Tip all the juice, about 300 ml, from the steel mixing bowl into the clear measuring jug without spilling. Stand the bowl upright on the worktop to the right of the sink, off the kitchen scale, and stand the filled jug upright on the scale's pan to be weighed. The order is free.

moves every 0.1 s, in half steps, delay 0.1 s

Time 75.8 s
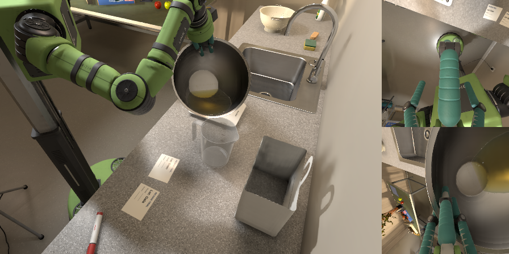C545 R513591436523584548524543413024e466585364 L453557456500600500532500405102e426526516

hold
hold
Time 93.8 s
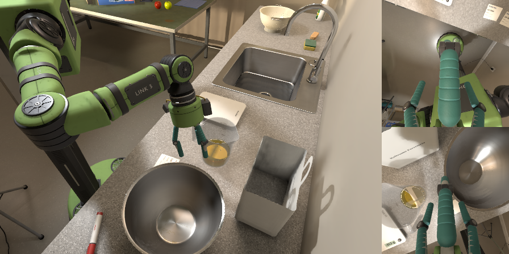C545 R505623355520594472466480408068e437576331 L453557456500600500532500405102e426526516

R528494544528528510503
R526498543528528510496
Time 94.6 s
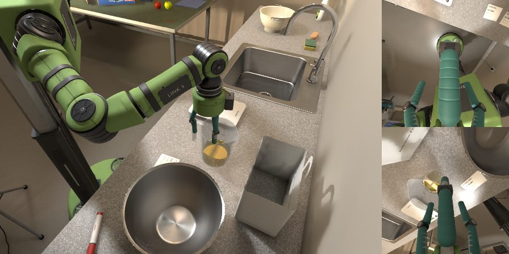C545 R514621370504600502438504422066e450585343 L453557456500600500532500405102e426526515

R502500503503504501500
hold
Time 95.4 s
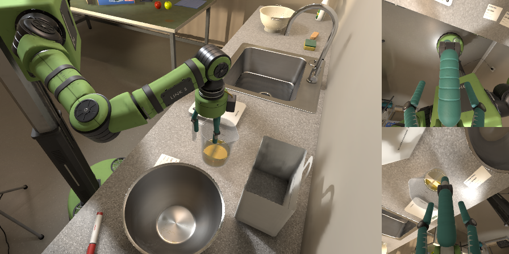C545 R515624371504600504435506424066e451586343 L453557456500600500532500405102e426526515

R499572498500500500507
R500572500500500500490
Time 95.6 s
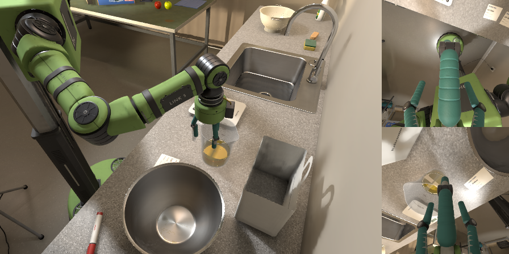C545 R515630371504600504435506424064e450588343 L453557456500600500532500405102e426526515

R500562500
R500550500500500500489
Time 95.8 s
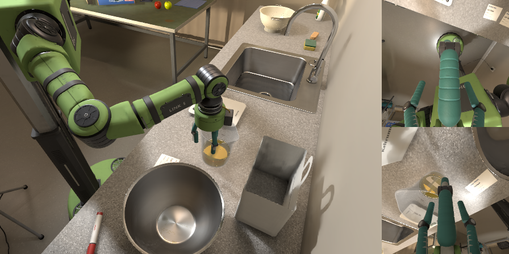C545 R515637371503600504435506424059e449590343 L453557456500600500532500405102e426526515

R500532500
R498522501
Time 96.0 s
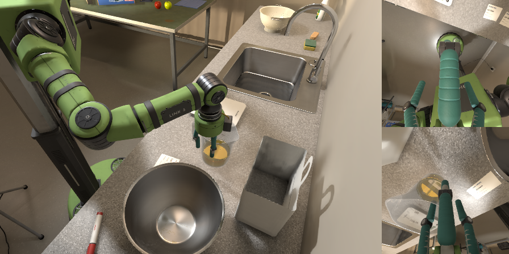C545 R515642371503600504435506424048e448591343 L453557456500600500532500405102e426526515

R500510500
hold
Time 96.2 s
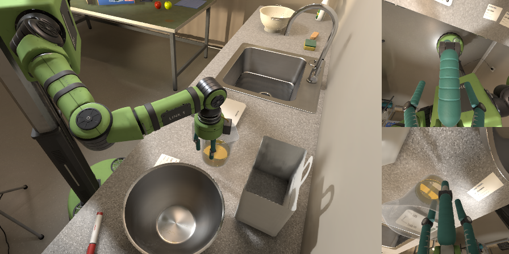C545 R515644371503600504435506424048e448592343 L453557456500600500532500405102e426526515

hold
R500500500502500499460
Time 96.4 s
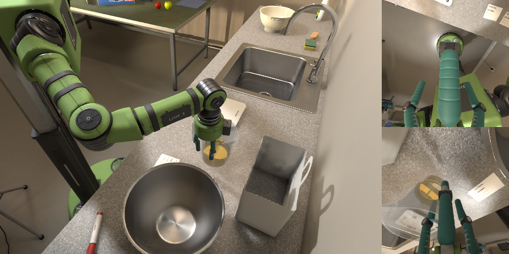C545 R515644371503600504435506424048e448592343 L453557456500600500532500405102e426526515

R500500500502500499460
R500500500500500500460
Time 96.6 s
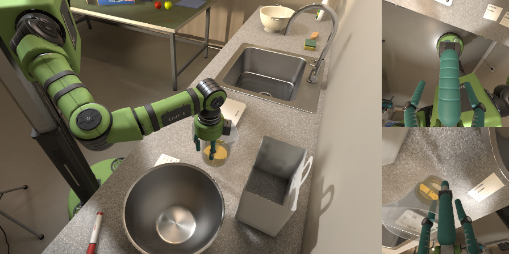C545 R515645371504600505435506424048e448592343 L453557456500600500532500405102e426526515

R500498500500500500462
hold
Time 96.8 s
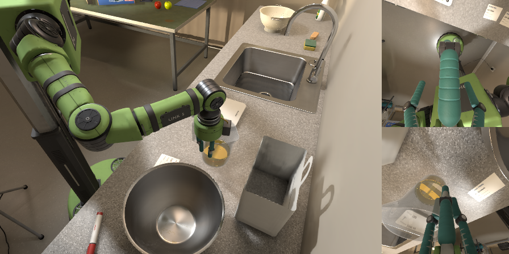C545 R515645371504600505435506424014e448592343 L453557456500600500532500405102e426526515

hold
hold
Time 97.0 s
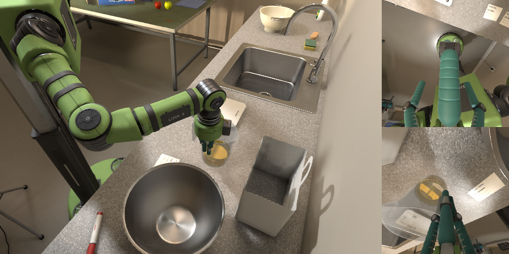C545 R515645371504600505435506424007e448592343 L453557456500600500532500405102e426526515

hold
R500496500
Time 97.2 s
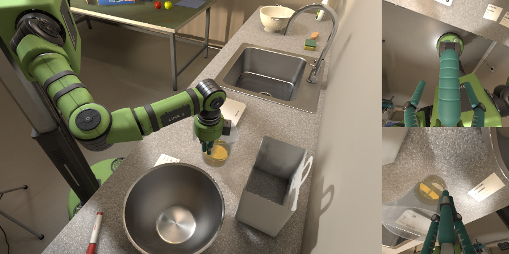C545 R515645371504600505435506424006e448592343 L453557456500600500532500405102e426526515

R500488500501500497500
R500478500502500496500
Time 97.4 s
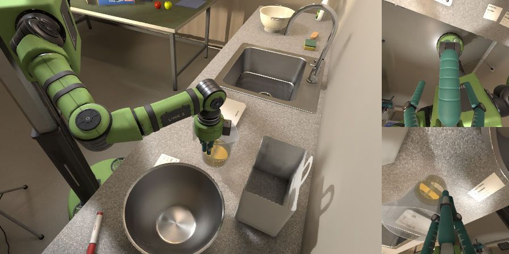C545 R515645371504600505435506424006e448592343 L453557456500600500532500405102e426526515

R500468500
R501460502505500497500
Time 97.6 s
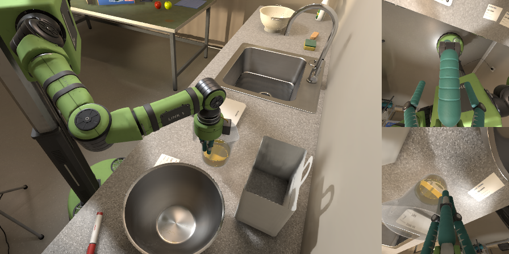C545 R515643371504600505435506424006e447592342 L453557456500600500532500405102e426526515

R501458502
R498466501
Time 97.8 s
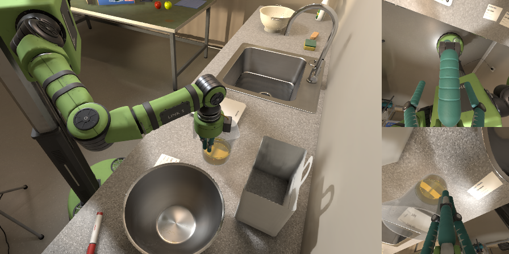C545 R515640371505600506435508424006e447591342 L453557456500600500532500405102e426526515

R498478501
hold
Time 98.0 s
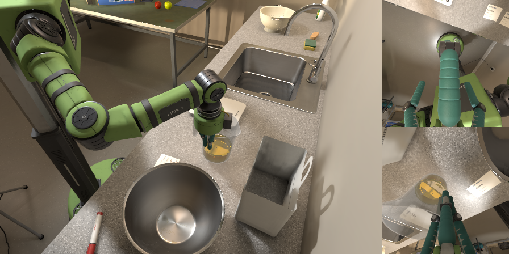C545 R515637371505600506435508424006e448590342 L453557456500600500532500405102e426526515

hold
hold
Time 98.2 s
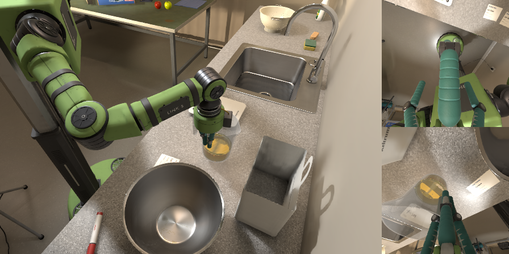C545 R515636371505600506435508424006e448590342 L453557456500600500532500405102e426526515

R503492515
R504488528
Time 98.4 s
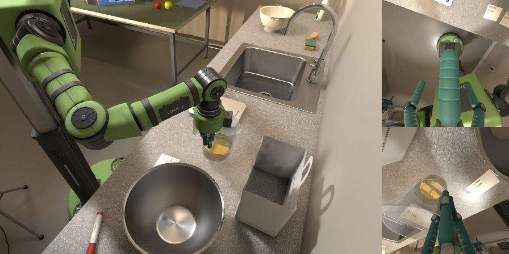C545 R515636371505600506435508424006e448590342 L453557456500600500532500405102e426526515

R507484548502498499500
R509484558
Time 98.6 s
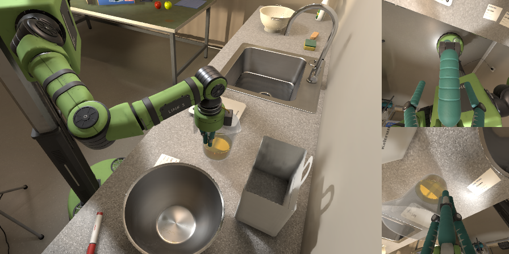C545 R515635373505600506435508424006e449590343 L453557456500600500532500405102e426526515

R513484575503496498500
R516484587
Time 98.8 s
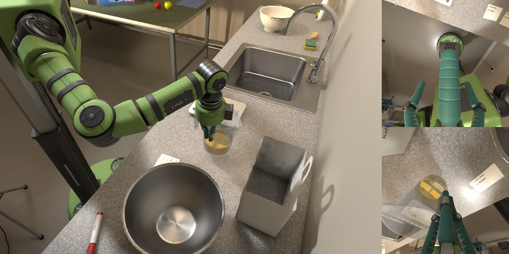C545 R516634378505600506436508424006e451591346 L453557456500600500532500405102e426526515

R519486598503496498500
R520488604502496499500
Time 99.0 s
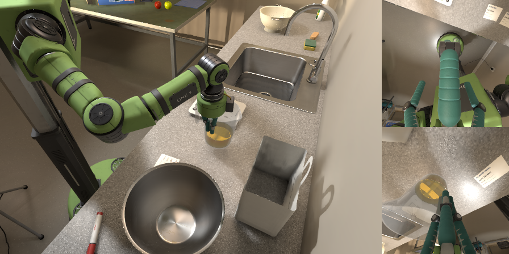C545 R518633385505600507437509423006e455593350 L453557456500600500532500405102e426526515

R520490607501494497500
R519490609502494496500
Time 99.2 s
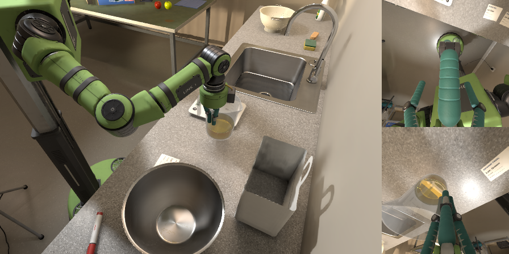C545 R520632395505600507438508422006e459594356 L453557456500600500532500405102e426526515

R518494608503494498500
R517496603
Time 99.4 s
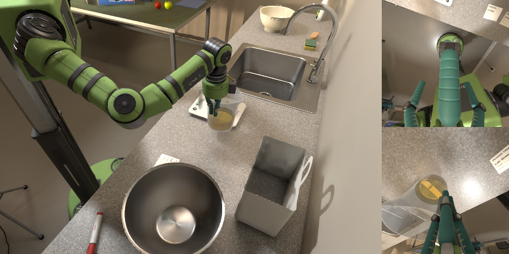C545 R522632405505600507439508421006e463595363 L453557456500600500532500405102e426526515

R516502594502496499500
R515508586
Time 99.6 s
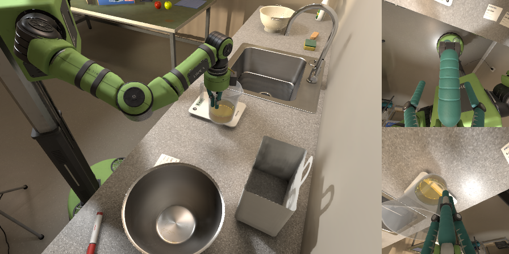C545 R523632415505600507440509420006e466595371 L453557456500600500532500405102e426526515

R512516569503496498500
R509522554
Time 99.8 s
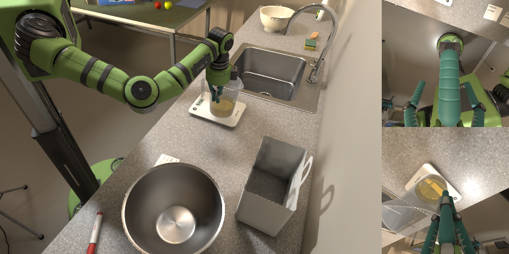C545 R525633423505600507441508420006e469595378 L453557456500600500532500405102e426526515

R507522536
R504522524501498497500
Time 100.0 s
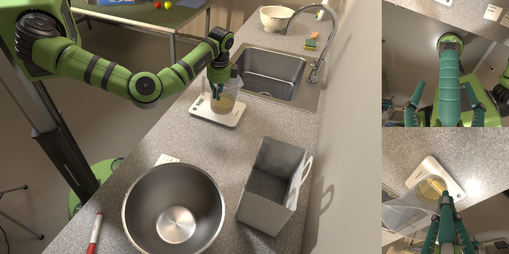C545 R526635429505600508442509419006e470596382 L453557456500600500532500405102e426526515

R502518513
R501514509
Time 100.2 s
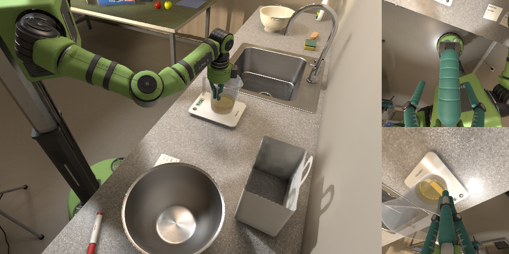C545 R527637431505600507442509419006e470596385 L453557456500600500532500405102e426526515

R501508504
R498504501
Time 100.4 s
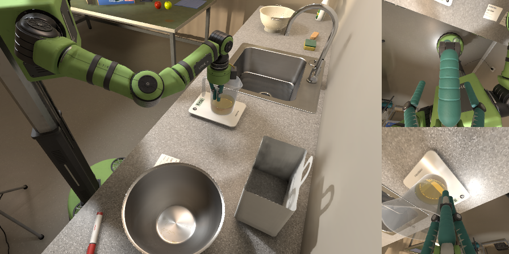C545 R527639432505600507443509419006e470597386 L453557456500600500532500405102e426526515

hold
hold
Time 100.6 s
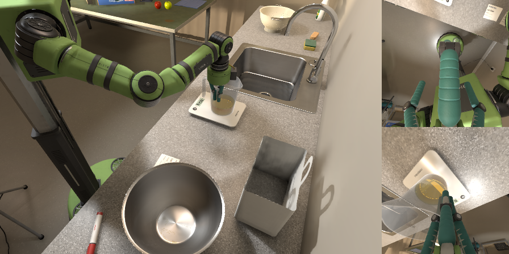C545 R527640432505600507443509419006e470597386 L453557456500600500532500405102e426526515

R500498500
hold
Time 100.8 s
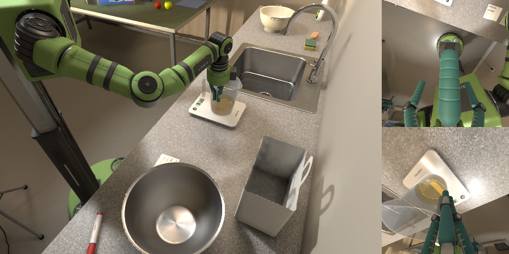C545 R527640432506600507443509419006e470597386 L453557456500600500532500405102e426526515

hold
R500500500500500500540
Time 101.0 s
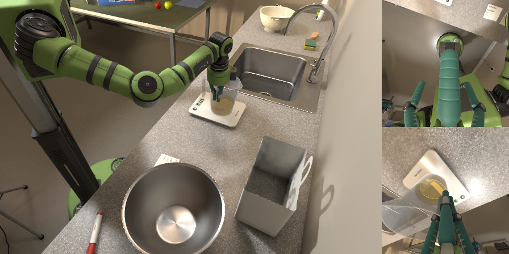C545 R527640432505600507443509419006e470597386 L453557456500600500532500405102e426526515

R500500500500500500540
R500500500500500500540
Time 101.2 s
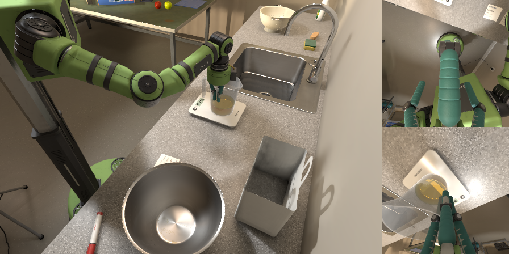C545 R527640432505600507443509419007e470597386 L453557456500600500532500405102e426526515

R500502500500500500531
R500502500
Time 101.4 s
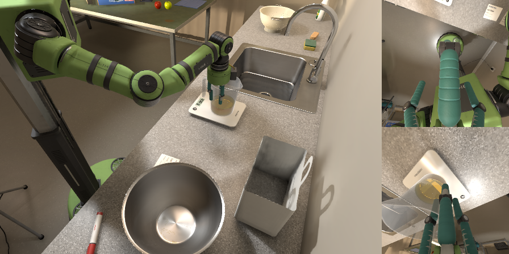C545 R527640432505600507443509419046e470597386 L453557456500600500532500405102e426526515

hold
R499498498500500500512
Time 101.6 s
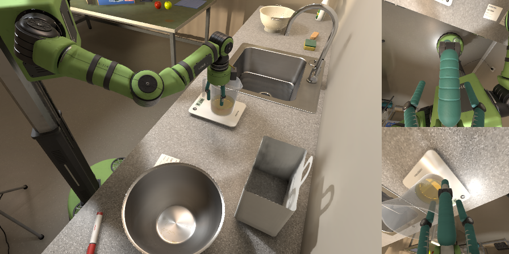C545 R527640432505600507443509419054e470597386 L453557456500600500532500405102e426526515

R499490498
R499478498e505486497
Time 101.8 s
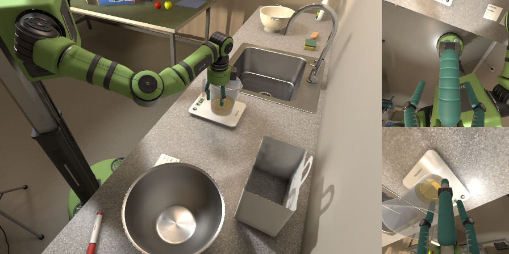C545 R527640432505600507443509419064e470597386 L453557456500600500532500405102e426526515

R500456500e508476497
R497438499500500500503e511470498
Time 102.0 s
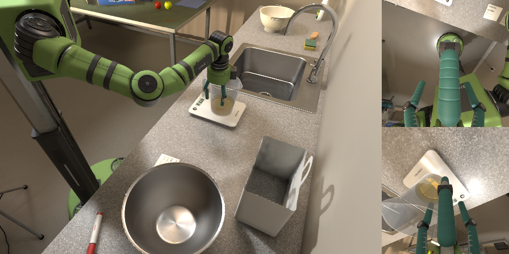C545 R527639432505600507443509419066e470596386 L453557456500600500532500405102e426526515

R490422499e512464492
R481412496500500500506e511454481
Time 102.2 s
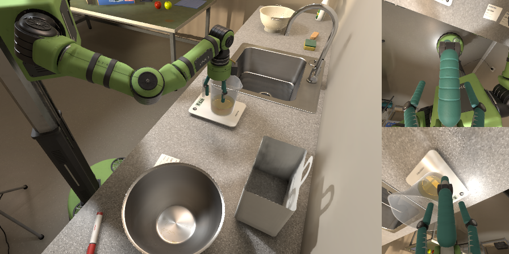C545 R527633432505600507443509419069e471594386 L453557456500600500532500405102e426526516

R465410490e508444461
R449414483500500500508e502438444
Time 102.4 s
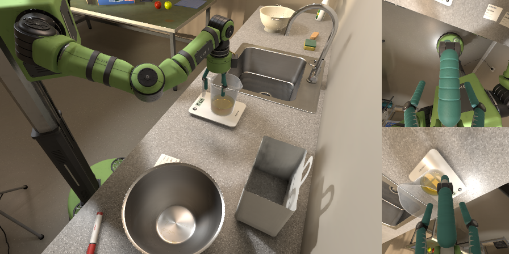C545 R525625432505600507443509419075e472590384 L453558456500600500532500405102e426526516

R437426481e497440440
R437436481499500503503e491450446
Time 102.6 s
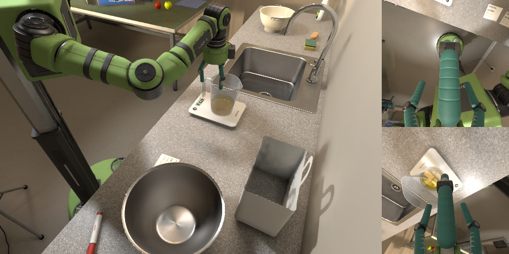C545 R521617431506600507443509419082e472584379 L453557456500600500532500405102e426526515

R447454485e492456458
R463468491e493466471
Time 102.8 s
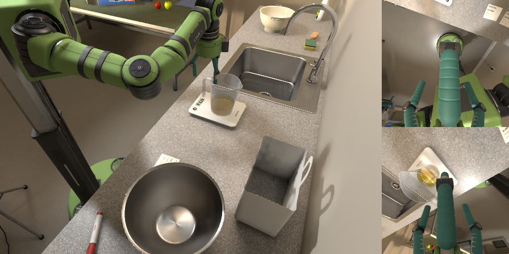C545 R515611429506600507443509419085e471579374 L453557456500600500532500405102e426526516

R481486496e495478482
R492494498
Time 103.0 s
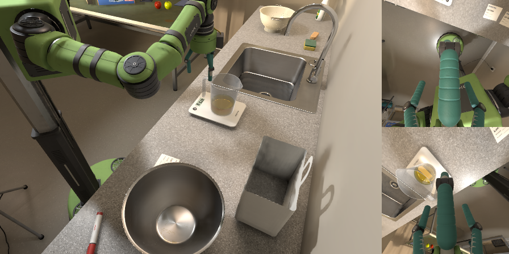C545 R511607428506600507443509419085e471576370 L453557456500600500532500405102e426526516

hold
R500500500
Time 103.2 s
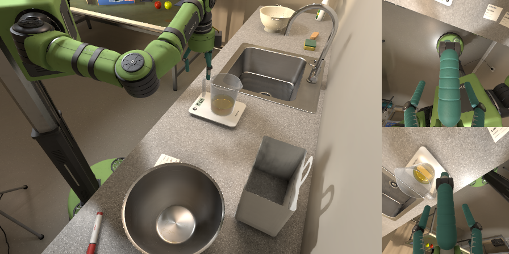C545 R510606428505600507443509419085e470574369 L453557456500600500532500405102e426526516

hold
hold
